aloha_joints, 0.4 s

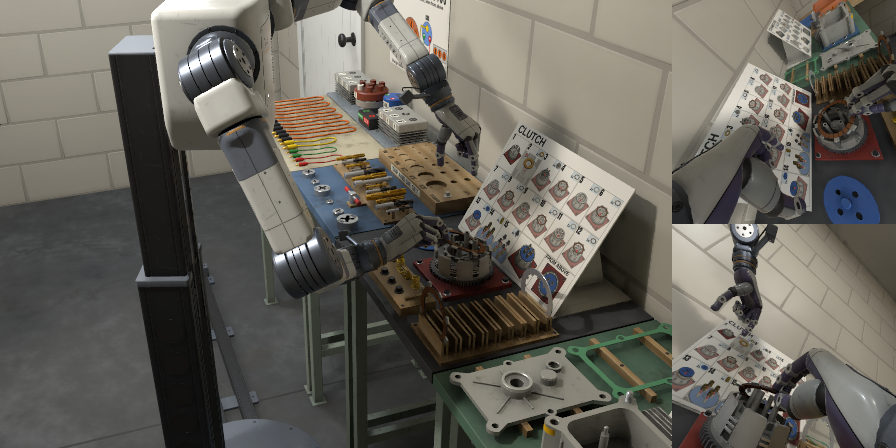R joints 27 25 -95 85 -87 -74 129, 476 0 971, 87 31 -39, 40 5 92, 0, tips 15 41 124, 25 53 126, 7 55 125, -10 43 56, -22 42 51. L joints 97 51 -125 109 59 -27 37, 531 173 1062, 0 0 -100, -76 64 0, 50, tips 15 -2 125, 15 -92 126, 7 -43 74, -10 -41 66, -22 -39 59. Torso joints 899. Base. Camera 291 -1412 1746, -2 89 -46, 100 1 -2
[1.696, 0.883, -2.186, 1.902, 1.034, -0.471, 0.652, 0.52, 0.015, -0.002, 0.125, 0.015, -0.092, 0.126, 0.007, -0.043, 0.074, -0.010, -0.041, 0.066, -0.022, -0.039, 0.059, 0.474, 0.430, -1.650, 1.490, -1.510, -1.297, 2.254, 0.00, 0.015, 0.041, 0.124, 0.025, 0.053, 0.126, 0.007, 0.055, 0.125, -0.010, 0.043, 0.056, -0.022, 0.042, 0.051, 0.899, 0.000, 0.000, 0.000]

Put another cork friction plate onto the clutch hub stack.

[1.696, 0.882, -2.187, 1.901, 1.035, -0.470, 0.651, 0.53, 0.015, -0.002, 0.125, 0.015, -0.092, 0.126, 0.007, -0.044, 0.073, -0.010, -0.041, 0.066, -0.021, -0.039, 0.059, 0.452, 0.447, -1.635, 1.522, -1.393, -1.210, 2.188, 0.00, 0.018, 0.052, 0.121, 0.022, 0.048, 0.124, 0.006, 0.050, 0.122, -0.010, 0.043, 0.056, -0.021, 0.042, 0.051, 0.899, 0.000, 0.000, 0.000]
